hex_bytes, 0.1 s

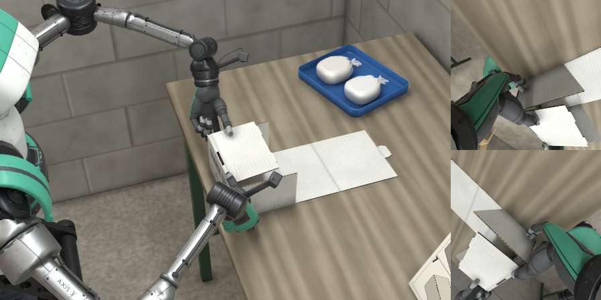R -32 1181 1184, -17 32 93, 37 90 -24, 86, tips 16 -6 124, 23 94 126, 6 95 125, -9 40 62, -21 39 56. L -68 1168 1363, 29 45 -84, 32 -88 -36, 73, tips 16 0 125, 24 -91 126, 6 -87 126, -9 -40 64, -21 -40 57. Base. Camera 1253, -4 66 75, 100 5 0

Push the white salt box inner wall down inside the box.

8008008008008008004388027E68007FF80D8018018168098017FF7EA7F87F37F67F98087F780080080065F800800800800800800800800800800800800800800800800800800
